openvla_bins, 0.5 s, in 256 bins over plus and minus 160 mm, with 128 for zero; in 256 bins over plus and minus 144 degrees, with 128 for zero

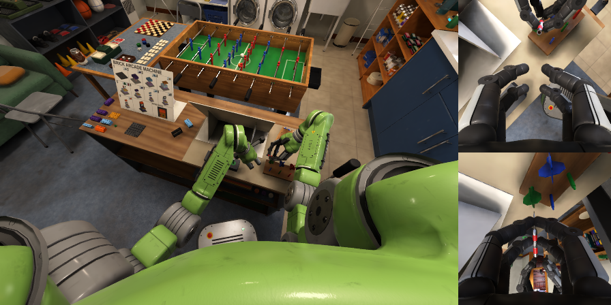R 216 16 751, -48 52 70, 21 85 -48, 0, tips 18 -6 145, 18 5 145, -18 10 146, -18 -9 146. L 108 31 710, 38 31 87, 39 80 -46, 18, tips 18 17 147, 18 -16 147, -18 -17 147, -18 16 147. Base. Camera 1547, 0 -49 -87

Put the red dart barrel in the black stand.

92 141 133 126 119 124 0 128 128 128 128 128 128 128 128 128 128 128 128 128 128 128 128 128 128 36 128 128 128 128 128 128 128 128 128 128 128 128 128 128 128
